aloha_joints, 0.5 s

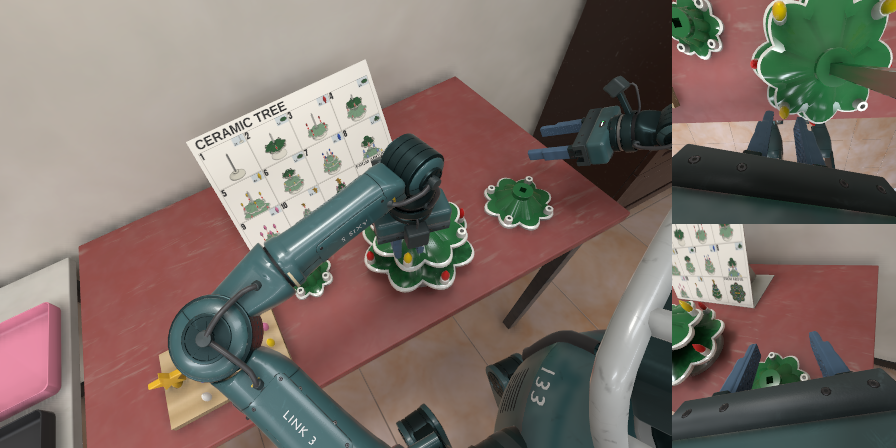R joints 109 94 -103 125 -91 37 4, 470 -311 949, 74 42 -53, 49 -87 0, 65. L joints 112 26 -89 105 -68 95 65, 387 57 972, 1 0 -100, -26 -97 0, 28. Torso joints 260. Base. Camera 128 231 1518, 56 -13 -82, -43 -89 -15
[1.962, 0.453, -1.552, 1.827, -1.187, 1.662, 1.134, 0.25, 1.899, 1.632, -1.801, 2.185, -1.587, 0.648, 0.072, 0.59, 0.260, 0.000, 0.000, 0.000]

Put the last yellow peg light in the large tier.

[1.969, 0.617, -1.503, 1.855, -1.167, 1.759, 0.898, 0.25, 1.900, 1.632, -1.801, 2.185, -1.588, 0.648, 0.073, 0.59, 0.260, 0.000, 0.000, 0.000]
